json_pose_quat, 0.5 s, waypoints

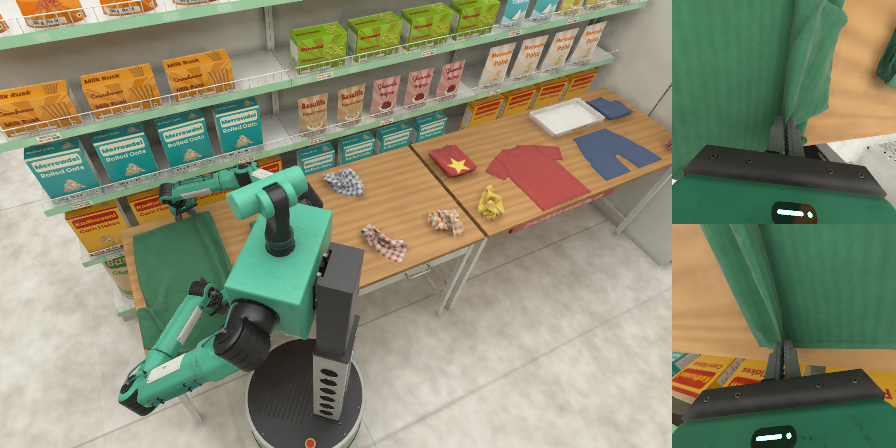R 662 -458 839, -20 -33 -92, 75 55 -36, 3. L 305 -48 844, -28 -24 -93, -71 -60 37, 4. Base. Camera -222 634 2359, 13 -62 -77, -97 -25 4
{"right": {"position": [0.662, -0.458, 0.839], "rotation": [0.019, -0.429, -0.881, 0.197], "gripper": 0.003}, "left": {"position": [0.305, -0.048, 0.844], "rotation": [0.170, 0.891, -0.414, -0.080], "gripper": 0.004}, "base": [0.000, 0.000, 0.000]}

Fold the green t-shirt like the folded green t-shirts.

{"right": {"position": [0.672, -0.449, 0.827], "rotation": [0.024, -0.426, -0.878, 0.217], "gripper": 0.000}, "left": {"position": [0.315, -0.039, 0.830], "rotation": [0.187, 0.887, -0.412, -0.089], "gripper": 0.000}, "base": [0.000, 0.000, 0.001]}
